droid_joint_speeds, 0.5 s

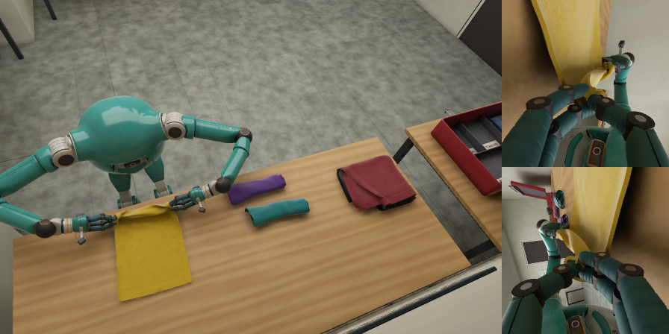R joints 43 87 -11 127 144 -41 113, 419 -118 859, 6 95 -30, -1 -30 -95, 0, tips 0 -13 144, 12 0 145, -12 -1 146. L joints 51 82 -15 117 145 -54 110, 434 130 859, -6 -95 -30, -2 -30 95, 0, tips 0 9 144, 12 -4 147, -12 7 143. Torso joints 280. Base. Camera 1097 113 2130, -48 27 -83, 37 92 8

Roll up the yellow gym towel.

[0.05, -0.01, -0.04, -0.01, -0.02, -0.01, 0.65, 1.00, 0.000, 0.000, 0.000, 0.000, 0.000, 0.000, 0.000, 0.000, 0.000, 0.06, 0.03, -0.08, -0.02, 0.03, 0.01, 0.59, 1.00, 0.000, 0.000, 0.000, 0.000, 0.000, 0.000, 0.000, 0.000, 0.000, 0.001, 0.000, 0.000, 0.000]
